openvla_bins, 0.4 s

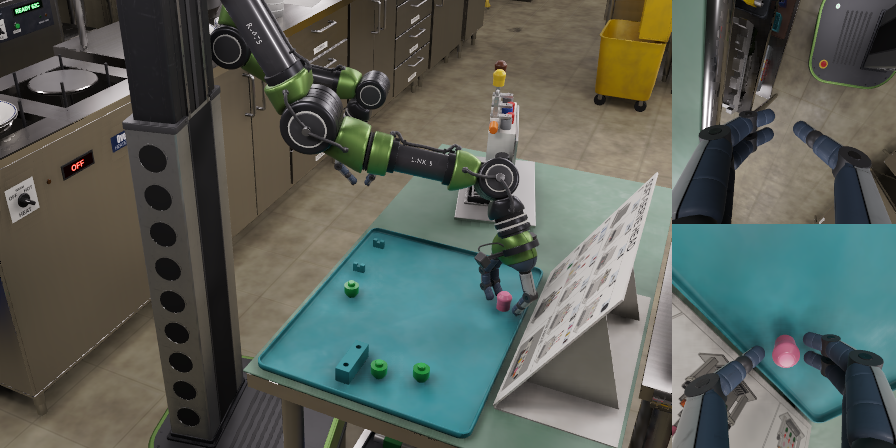R 319 141 1413, -2 84 54, -55 -46 69, 42, tips 0 -30 145, 12 29 147, -12 29 146. L 61 -114 1869, 19 86 47, -96 6 27, 20, tips 0 19 145, 12 -18 147, -12 -18 147. Base. Camera 1772, 0 -86 -51

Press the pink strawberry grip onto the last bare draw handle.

127 128 129 128 127 129 85 128 128 128 128 128 128 128 128 128 128 128 128 128 128 128 42 128 128 128 128 128 128 128 128 128 128 128 128
